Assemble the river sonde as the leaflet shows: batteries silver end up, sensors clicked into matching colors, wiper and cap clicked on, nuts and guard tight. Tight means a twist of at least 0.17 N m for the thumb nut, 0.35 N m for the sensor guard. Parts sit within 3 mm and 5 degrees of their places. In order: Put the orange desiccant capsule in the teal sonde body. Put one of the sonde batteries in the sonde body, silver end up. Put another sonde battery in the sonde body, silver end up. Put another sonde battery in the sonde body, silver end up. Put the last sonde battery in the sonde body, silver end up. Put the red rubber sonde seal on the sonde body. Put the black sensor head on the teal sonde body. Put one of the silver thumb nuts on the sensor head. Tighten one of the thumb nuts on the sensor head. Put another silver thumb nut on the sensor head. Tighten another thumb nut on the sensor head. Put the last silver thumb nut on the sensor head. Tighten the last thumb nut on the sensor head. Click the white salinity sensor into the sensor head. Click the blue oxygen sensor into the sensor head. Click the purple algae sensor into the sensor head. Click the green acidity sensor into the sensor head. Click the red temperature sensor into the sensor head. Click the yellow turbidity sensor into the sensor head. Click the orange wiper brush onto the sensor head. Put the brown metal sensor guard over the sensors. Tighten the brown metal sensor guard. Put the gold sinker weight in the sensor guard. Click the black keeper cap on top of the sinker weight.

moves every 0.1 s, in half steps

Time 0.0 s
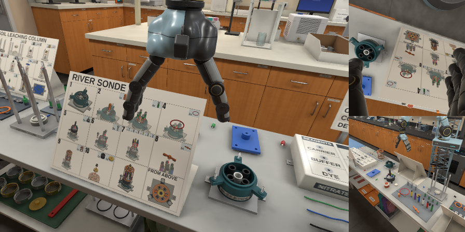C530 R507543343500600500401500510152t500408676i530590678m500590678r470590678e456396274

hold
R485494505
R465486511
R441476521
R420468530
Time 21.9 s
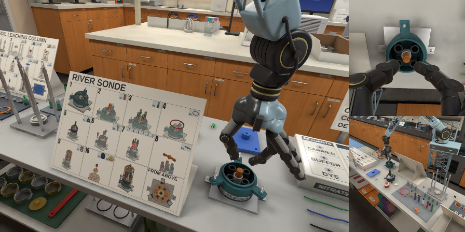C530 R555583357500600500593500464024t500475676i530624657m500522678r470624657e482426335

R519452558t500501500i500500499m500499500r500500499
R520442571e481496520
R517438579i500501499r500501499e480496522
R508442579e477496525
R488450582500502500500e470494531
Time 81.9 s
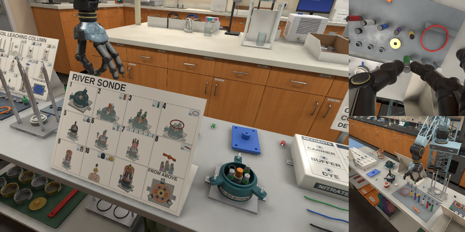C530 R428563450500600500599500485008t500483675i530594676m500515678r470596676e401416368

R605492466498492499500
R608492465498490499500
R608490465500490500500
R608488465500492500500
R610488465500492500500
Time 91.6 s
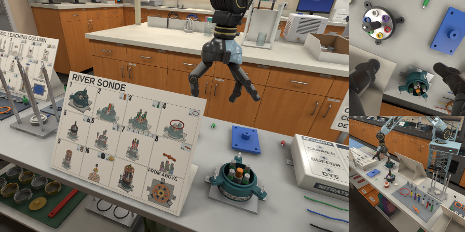C530 R536562404500600500600500502102t500437676i530625657m500562678r470624657e462422352

R411498569500520500500t500490500m500509500
R411500567500520500500m500506500
R410504565500520500500
R409506562500522500500
R407510561500522500500
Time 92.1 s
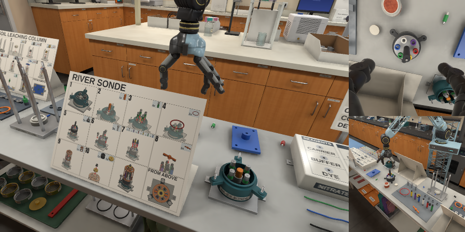C530 R513563421500600500598500482117t500429676i530625657m500569678r470624657e446421361

R407516557500520500500
R408522550500520500500
R407526546500520500500
R407528546500520500500
R407530546500518500500
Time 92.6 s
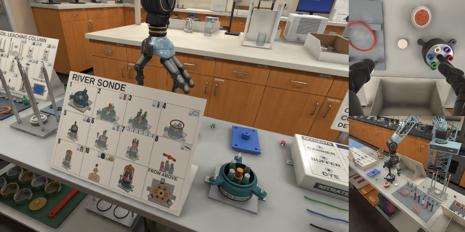C530 R488569434500600499593499463117t500429676i530625657m500569678r470624657e431423370

R408530544502518501500
R407530541502520501500
R407530541500520500500
R411534541500518500500
R417538539500518500500
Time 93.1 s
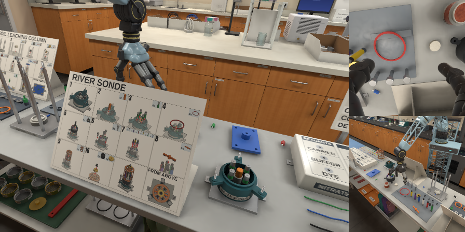C530 R466577444500600500586500449117t500429676i530625657m500569678r470624657e416428377

R429548529500516500500
R446558521502512501500
R467568512
R484568506500502500500
R494566504
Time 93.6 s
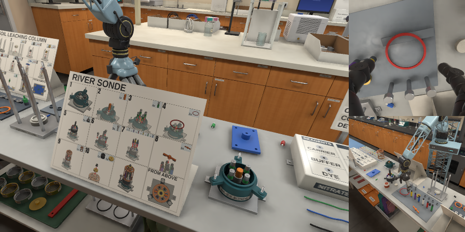C530 R454594449500600499581499441117t500429676i530625657m500569678r470624657e410438385

R497564501
R500558500502500501500
R502544501
R500526500
R500510500
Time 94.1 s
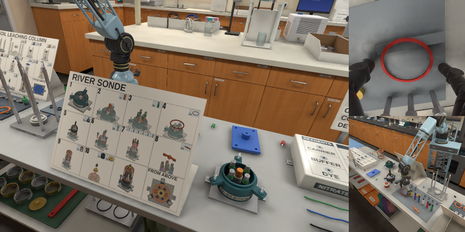C530 R454606450500600499581500441117t500429676i530625657m500569678r470624657e412446390

R501502498
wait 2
R500500500
R500502500
R500504500
R500506500
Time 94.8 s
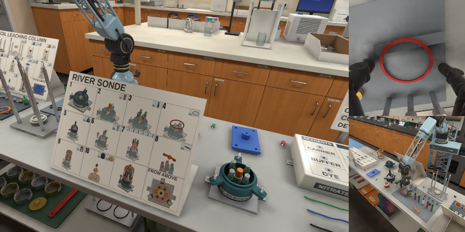C530 R454606449500600500581500441117t500429676i530625657m500569678r470624657e412447390

R500506500
R500504500
R500504500
R500506500
R500506500
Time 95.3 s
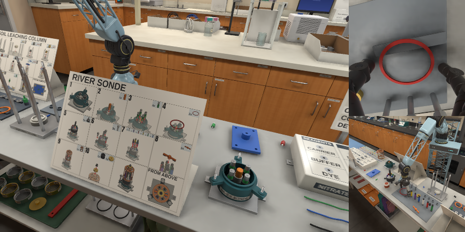C530 R454608450500600500581500441117t500429676i530625657m500569678r470624657e412448390

R500500500
hold
hold
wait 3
Rt500503500m500498500
Rt500507500m500495500
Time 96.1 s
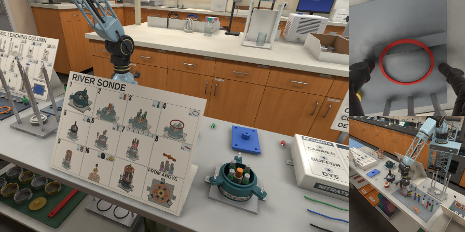C530 R454608450500600500581500441118t500429676i530625657m500570678r470624657e412448390

Rt500510500m500491500
Rt500510500m500489500
Rt500498500i500500501m500497500
Rt500501501i500495504m500493501r500496504
Rt500502500i500493506m500493501r500493506
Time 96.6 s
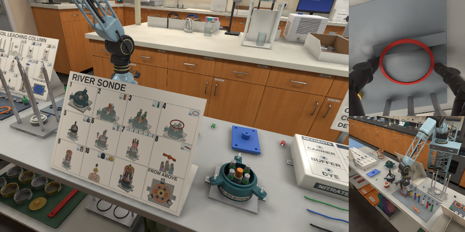C530 R454607450500600500581500441102t500435676i530623658m500561678r470624658e412448390

Rt500505500i500492506m500492501r500493506
Rt500506500i500492506m500492500r500492506
Ri500492506m500492500r500492506
Ri500492505r500492506
Rt500505500i500492505m500492500r500493505
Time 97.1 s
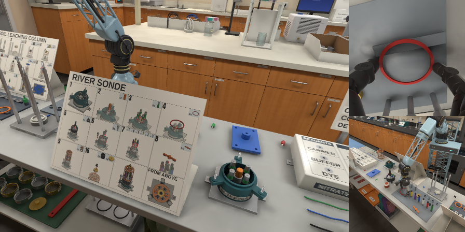C530 R454607450500600500581500441097t500438676i530611667m500558678r470612667e412448390

R500496500t500506500i500492505m500491500r500496503
R500488500i500494504r500499501
R500480500i500494503
R500474500t500506500i500496502m500495500r500502498
R500476500t500504500i500499500r500503498
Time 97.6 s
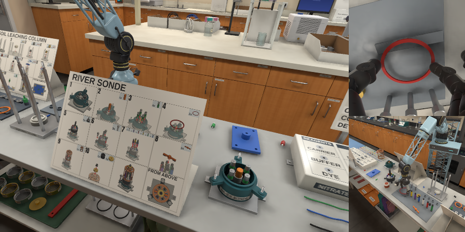C530 R454604449500600500581500441089t500441676i530601673m500553678r470609670e412445389

R500482500t500503500i500504498m500497500r500505496
R500490500t500502500i500508496m500498500r500508494
Ri500510495m500499500r500508494
Rt500501500i500509494r500509493
Ri500507495m500499500r500508493
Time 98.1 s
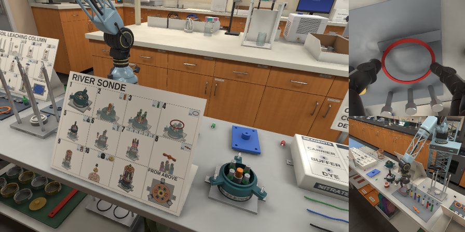C530 R454601450500600500581500441089t500441676i530610668m500554678r470613667e411444388

Ri500506495m500498500r500507494
Rt500503500i500502499m500494500r500504496
Rt500504500i500496503r500502498
Ri500493505r500501499
Rt500505500m500494499r500502499
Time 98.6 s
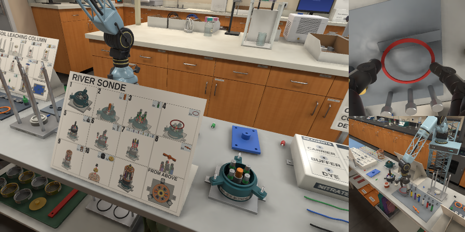C530 R454601450500600500581500441088t500441676i530613666m500553679r470612667e411444388

Ri500495503r500502498
Ri500496502
Ri500497502r500499500
Ri500498501r500495503
Rr500493504
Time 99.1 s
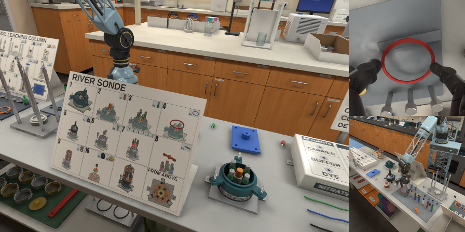C530 R454601450500600500581500441088t500442676i530606670m500553678r470612667e411444388

hold
hold
hold
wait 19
R500488500
R500474500498500499500
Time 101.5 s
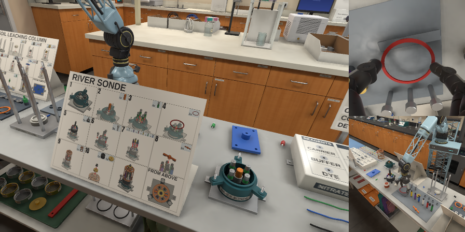C530 R454600450500600500581500441088t500442676i530605671m500553678r470606670e411443388

R500456500
R500446500498500499500
R502440501496500500500
R504442500
R515442495496500500500
